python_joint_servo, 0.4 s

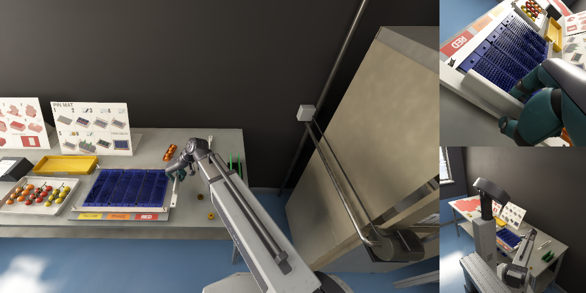R joints -29 86 77 33 -70 -67, 520 381 111, -1 -1 -100, 2 100 -1, 16, tips 15 31 121, 25 62 123, 9 62 123, -8 29 72, -17 28 66. Torso joints 701. Base. Head 1 46. Camera 34 174 832, 70 2 -72, 3 -100 0
arm.servo_j([-0.508, 1.502, 0.077, 0.582, -1.215, -1.164])
arm.gripper.move(0.016)
arm.move_thumb(0.015, 0.031, 0.121)
arm.move_index(0.025, 0.062, 0.123)
arm.move_middle(0.009, 0.062, 0.123)
arm.move_ring(-0.008, 0.029, 0.072)
arm.move_little(-0.017, 0.028, 0.066)
torso.move(0.701)
base.move(0.000, 0.000, 0.000)
head.move(0.025, 0.800)

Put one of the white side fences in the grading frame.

arm.servo_j([-0.575, 1.485, 0.111, 0.583, -1.190, -1.148])
arm.gripper.move(0.001)
arm.move_thumb(0.019, 0.063, 0.105)
arm.move_index(0.021, 0.045, 0.118)
arm.move_middle(0.005, 0.045, 0.114)
arm.move_ring(-0.009, 0.029, 0.069)
arm.move_little(-0.015, 0.029, 0.068)
head.move(0.027, 0.800)
